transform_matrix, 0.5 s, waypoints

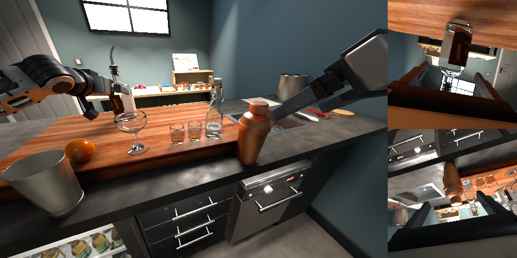R 312 -266 213, 68 6 -73, -10 100 0, 110. L 664 190 187, 92 -13 -37, 14 99 0, 110. Head -11 29. Camera 129 -18 295, 86 -17 -48, -20 -98 0
right matrix: -0.727 -0.097 0.680 0.312 -0.074 0.995 0.064 -0.266 -0.683 -0.004 -0.730 0.213; gripper: 0.110
left matrix: -0.365 0.141 0.920 0.664 0.048 0.990 -0.132 0.190 -0.930 -0.004 -0.368 0.187; gripper: 0.110
head: -0.199 0.498

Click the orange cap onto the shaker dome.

done
